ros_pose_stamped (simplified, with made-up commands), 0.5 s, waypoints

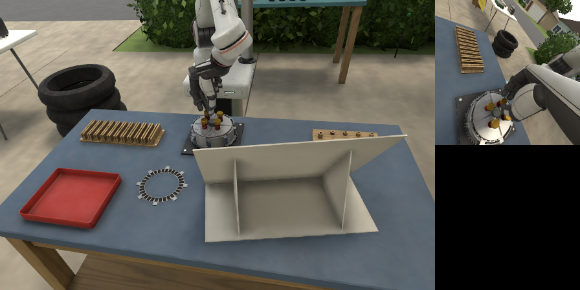R 508 86 118, -1 0 -100, -71 -70 0, 20, tips 21 46 177, 33 87 178, 9 87 178, -14 56 93, -30 55 84. Base. Camera 1304 316 636, -75 -19 -64, -19 98 -7
pose: {position: {x: 0.5078, y: 0.0863, z: 0.1180}, orientation: {x: -0.922, y: 0.386, z: 0.004, w: 0.001}}
gripper: {position: 0.0200}
thumb: {thumb_x: 0.0207, thumb_y: 0.0458, thumb_z: 0.1768}
index: {index_x: 0.0334, index_y: 0.0869, index_z: 0.1776}
middle: {middle_x: 0.0090, middle_y: 0.0872, middle_z: 0.1782}
ring: {ring_x: -0.0138, ring_y: 0.0562, ring_z: 0.0925}
little: {little_x: -0.0303, little_y: 0.0553, little_z: 0.0839}
base: {forward: 0.0000, left: 0.0000, turn_left: 0.000}

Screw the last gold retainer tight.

pose: {position: {x: 0.5053, y: 0.0869, z: 0.1190}, orientation: {x: -0.991, y: -0.135, z: 0.007, w: -0.006}}
gripper: {position: 0.0195}
thumb: {thumb_x: 0.0203, thumb_y: 0.0461, thumb_z: 0.1769}
index: {index_x: 0.0334, index_y: 0.0870, index_z: 0.1776}
middle: {middle_x: 0.0091, middle_y: 0.0872, middle_z: 0.1782}
ring: {ring_x: -0.0138, ring_y: 0.0562, ring_z: 0.0924}
little: {little_x: -0.0301, little_y: 0.0554, little_z: 0.0842}
base: {forward: 0.0000, left: 0.0006, turn_left: 0.000}
